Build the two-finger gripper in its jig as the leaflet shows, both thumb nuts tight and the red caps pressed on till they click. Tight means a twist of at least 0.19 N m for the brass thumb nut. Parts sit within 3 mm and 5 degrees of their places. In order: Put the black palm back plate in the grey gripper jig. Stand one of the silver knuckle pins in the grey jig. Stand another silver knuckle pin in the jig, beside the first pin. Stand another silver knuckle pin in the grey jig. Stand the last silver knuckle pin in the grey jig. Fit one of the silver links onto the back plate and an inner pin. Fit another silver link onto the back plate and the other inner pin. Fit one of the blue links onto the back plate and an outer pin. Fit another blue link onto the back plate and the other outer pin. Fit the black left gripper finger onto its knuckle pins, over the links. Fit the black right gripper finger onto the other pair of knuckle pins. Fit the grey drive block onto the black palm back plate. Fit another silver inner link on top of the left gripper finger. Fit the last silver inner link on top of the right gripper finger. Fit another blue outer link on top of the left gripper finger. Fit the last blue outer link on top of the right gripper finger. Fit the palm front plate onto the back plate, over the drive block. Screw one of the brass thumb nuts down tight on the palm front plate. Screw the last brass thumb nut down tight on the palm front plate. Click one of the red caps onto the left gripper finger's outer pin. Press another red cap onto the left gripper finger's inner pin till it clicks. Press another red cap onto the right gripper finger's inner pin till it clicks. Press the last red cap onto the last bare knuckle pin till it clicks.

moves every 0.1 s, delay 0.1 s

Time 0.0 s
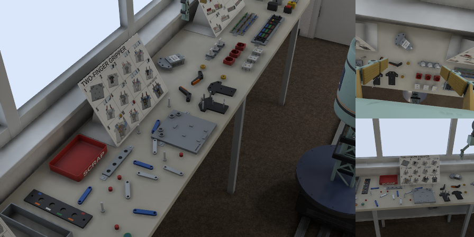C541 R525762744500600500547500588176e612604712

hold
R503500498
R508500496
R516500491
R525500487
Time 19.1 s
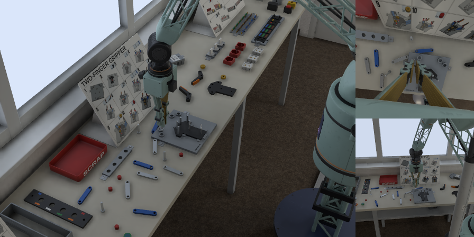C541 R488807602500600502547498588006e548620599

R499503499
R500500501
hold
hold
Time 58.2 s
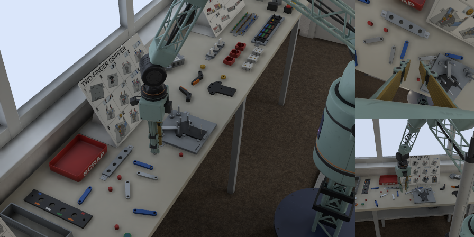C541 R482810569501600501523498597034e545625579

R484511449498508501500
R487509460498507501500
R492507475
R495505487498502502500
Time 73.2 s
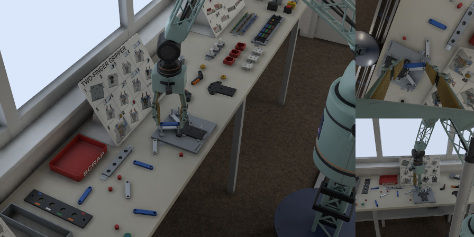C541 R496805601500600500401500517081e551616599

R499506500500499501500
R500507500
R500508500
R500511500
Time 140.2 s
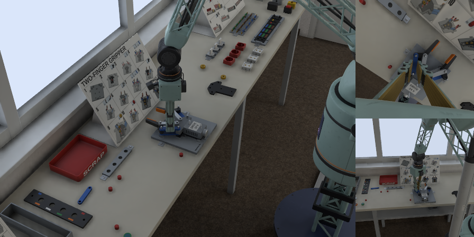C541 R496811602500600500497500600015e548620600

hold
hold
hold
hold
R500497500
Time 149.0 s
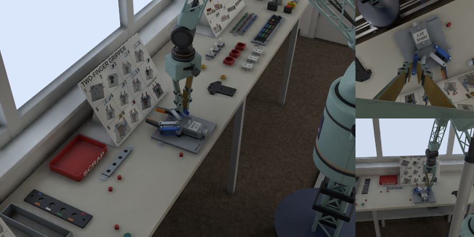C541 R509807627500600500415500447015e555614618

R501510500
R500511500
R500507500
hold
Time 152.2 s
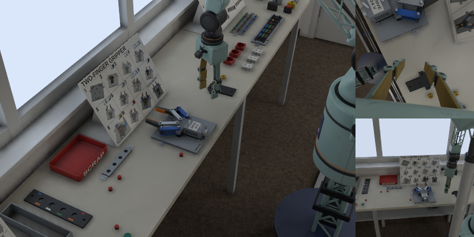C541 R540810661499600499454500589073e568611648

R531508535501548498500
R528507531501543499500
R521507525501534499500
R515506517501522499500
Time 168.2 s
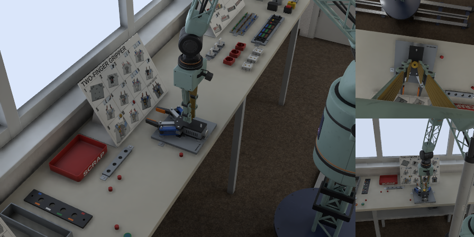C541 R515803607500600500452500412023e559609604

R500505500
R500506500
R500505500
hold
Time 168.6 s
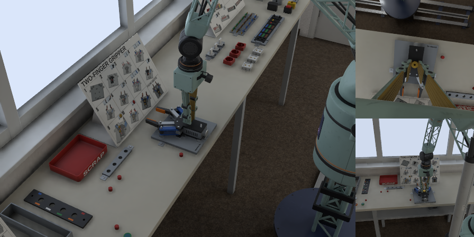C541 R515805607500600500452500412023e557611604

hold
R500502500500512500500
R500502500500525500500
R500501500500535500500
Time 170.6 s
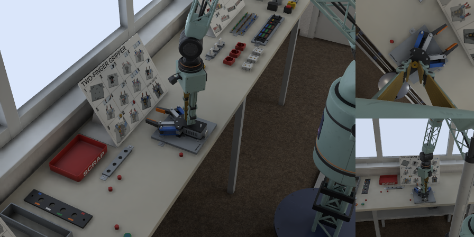C541 R516806607501600500478500598023e557611604

R498501500500542500500
R498501500500542500500
R499501500500542501500
R499501500500542501500
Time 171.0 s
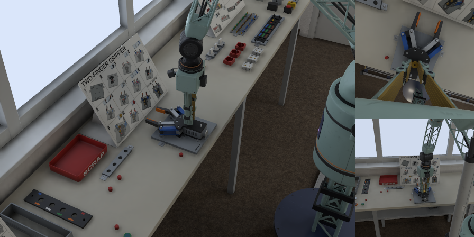C541 R516806607501600500538500593023e557611604

R499501501500543500500
R499501501499542500500
R499501501500542500500
R499501501501542501500
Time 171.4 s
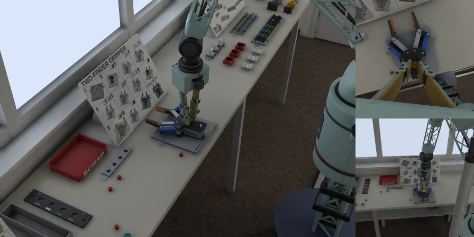C541 R516806607501600499584500554023e557611604

R499501500501542500500
R499501500500542500500
R499501501500542500500
R499501501500542501500
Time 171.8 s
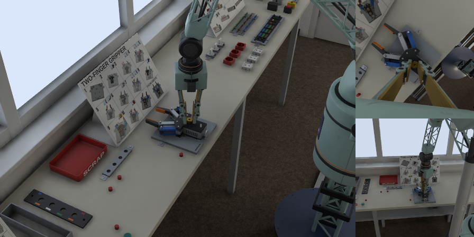C541 R516806607501600500600499497023e557611604

R499501501500542501500
R500501501500542501500
R500501501500542501500
R500501500500541500500
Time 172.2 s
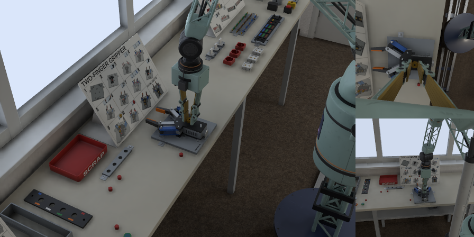C541 R515806607500600500580500440023e557611604

R500501500500538500500
R500501500500531500510
R500501500500519500507
hold
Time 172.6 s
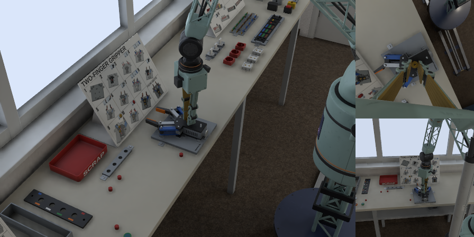C541 R515806607500600500538500408023e557611604

R500500500
hold
hold
hold
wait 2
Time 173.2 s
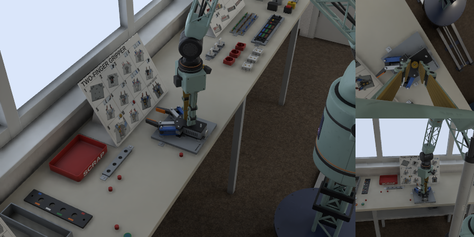C541 R515806607500600500533500405030e556611604

R500500500500488500500
R500500500500475500500
R500500500500465500500
R500500500500461500500
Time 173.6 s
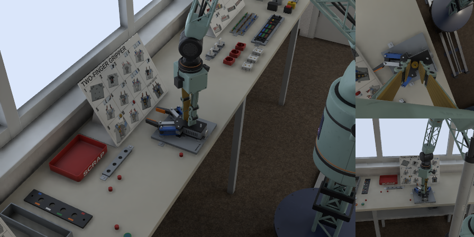C541 R515806607500600500553500415030e557611604

R500500500500459500500
R500500500500458500500
R500500500500458500500
R500500500500458500500
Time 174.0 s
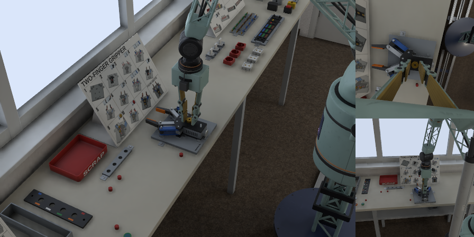C541 R515806607500600500592500460030e557611604

R500500500500458500500
R500500500500458500500
R500500500500458500500
R500500500500458500500
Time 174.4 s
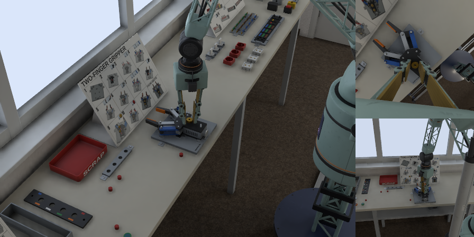C541 R515806607500600500598500520030e557611604

R500500500500458500500
R500500500500458500500
R500500500500458500500
R500500500500458500500
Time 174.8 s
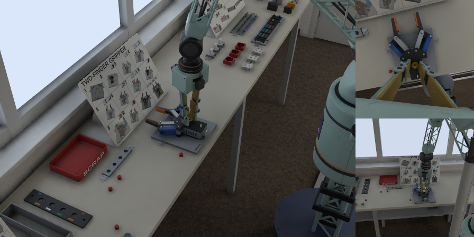C541 R515806607500600500569500572030e557611604

R500500500500458500500
R500500500500459500500
R500500500500459500500
R500500500500458500500
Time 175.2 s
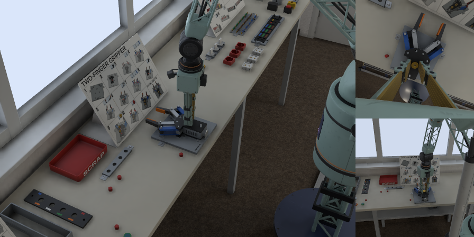C541 R515806607500600500516500599030e557611604

R500500500500458500500
R500500500500458500500
R500500500500458500500
R500500500500458500500
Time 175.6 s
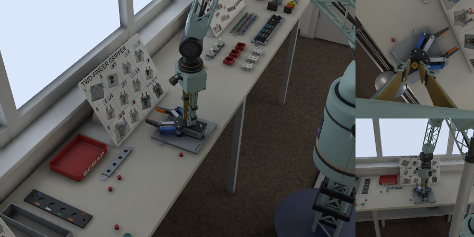C541 R515806607500600500456500590030e557611604

R500500500500458500500
R500500500500458500500
R500500500500458500500
R500500500500458500500
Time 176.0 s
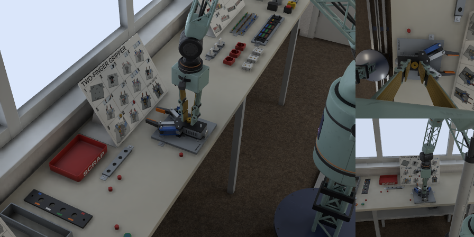C541 R515806607500600500413500549030e557611604

R500500500500458500500
R500500500500459500500
R500500500500458500500
R500500500500458500500
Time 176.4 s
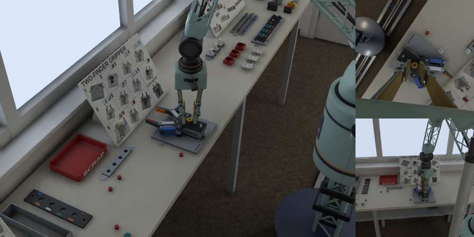C541 R515806607500600500400500490030e557611604

R500500500500458500500
R500500500500458500500
R500500500500459500500
R500500500500463500500
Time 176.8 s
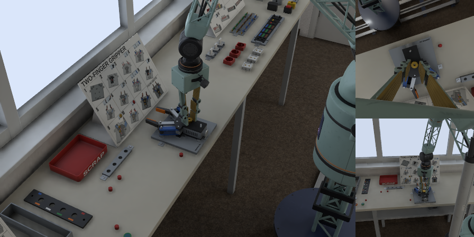C541 R515806607500600500424500435030e557611604

R500500500500470500482
R500500500500482500500
R500500500500495500500
R500500500500511500500
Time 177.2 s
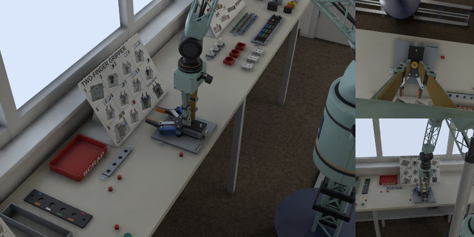C541 R515806607500600500452500412025e557611604

R500500500500525500500
R500500500500535500500
R500500500500540500500
R500500500500542500500
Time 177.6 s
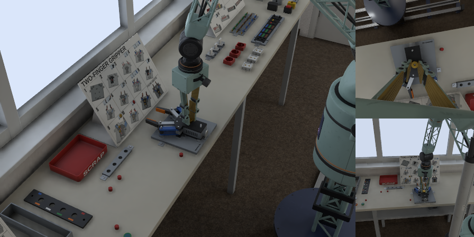C541 R515806607500600500423500436023e557611604

R500500500500542500500
R500500500500541500500
R500500499500542500500
R500500499500542500500
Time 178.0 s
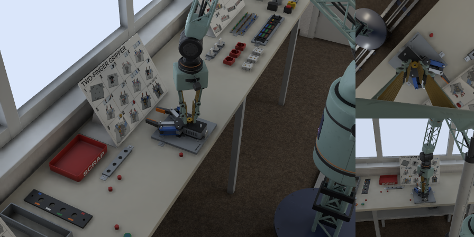C541 R516806608500600500400500491023e557611604

R499500499500542500500
R499500500500542500500
R499500500500542501500
R499500500500542501500
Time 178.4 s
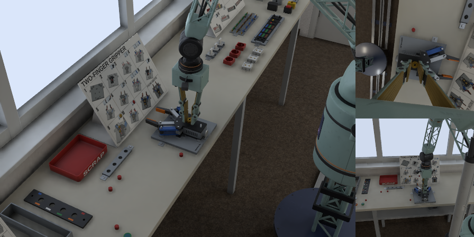C541 R516806607500600500413500550023e557611604

R499500499500542500500
R499500499500542500500
R499500500500541500500
R499500500500542501500
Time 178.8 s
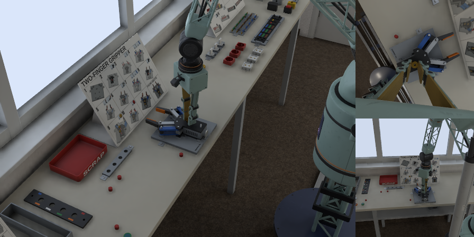C541 R516806607500600500457500590023e557611604

R499500500500542501500
R499500500500542501500
R499500500500542500500
R499500500500542500500
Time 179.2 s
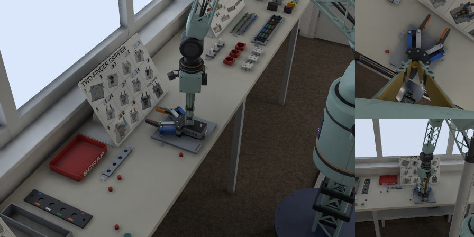C541 R516806607500600500516500599023e557611604

R499500500500542500500
R499500500500542500500
R499500500500541500500
R499500501500542501500
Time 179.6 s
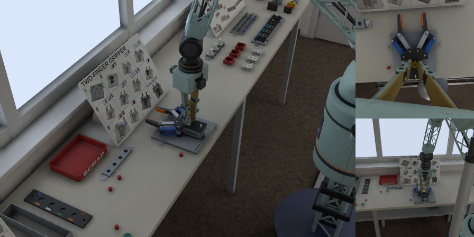C541 R516806607500600500570500572023e556611604

R499500501500542500500
R499500501500542500500
R499500501500542500500
R499500501501542500500
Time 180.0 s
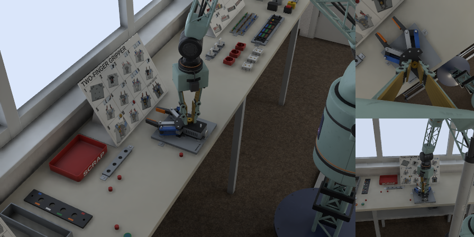C541 R516806607500600499598500519023e556611604

R499500501501541500500
R499500501500541500500
R500500501500542500500
R500500501500542500500
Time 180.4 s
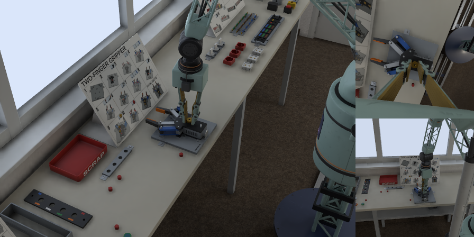C541 R516806607501600499592499460023e556611604

R500500500501542500500
R500500500500541500500
R500500500501537500500
R500500500500531500510
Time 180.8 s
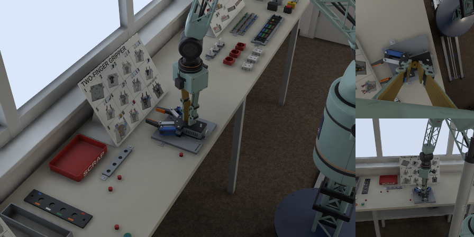C541 R516806607500600500553500415023e556611604

R500500500500519500507
hold
hold
hold
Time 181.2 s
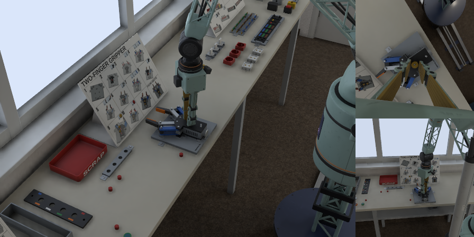C541 R515806607500600500532500405030e556611604

hold
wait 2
R500500500500488500500
R500500500500475500500
R500500500500465500500
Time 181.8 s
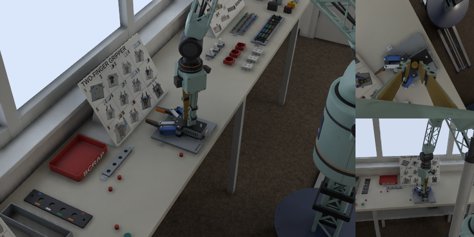C541 R515806607500600500543500410030e556611604

R500500500500461500500
R500500500500459500500
R500500500500458500500
R500500500500458500500
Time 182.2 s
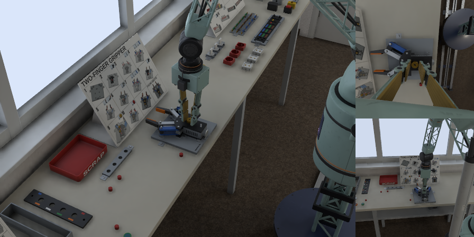C541 R515806607500600500585500447030e556611604

R500500500500458500500
R500500500500458500500
R500500500500458500500
R500500500500458500500
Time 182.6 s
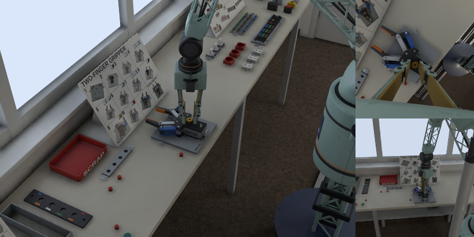C541 R515806607500600500600500505030e556611604

R500500500500458500500
R500500500500459500500
R500500500500458500500
R500500500500458500500
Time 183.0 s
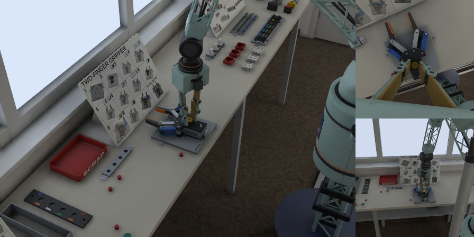C541 R515806607500600500579500561030e556611604

R500500500500458500500
R500500500500458500500
R500500500500458500500
R500500500500458500500
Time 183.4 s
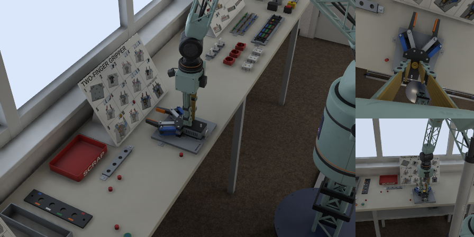C541 R515806607500600500530500595030e556611604

R500500500500459500500
R500500500500459500500
R500500500500458500500
R500500500500458500500
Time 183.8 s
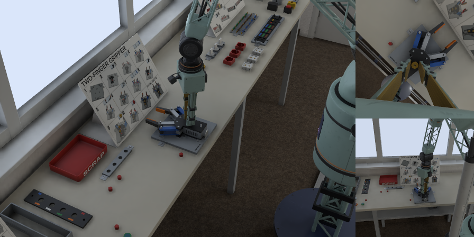C541 R515806607500600500471500596030e556611604

R500500500500458500500
R500500500500458500500
R500500500500458500500
R500500500500458500500
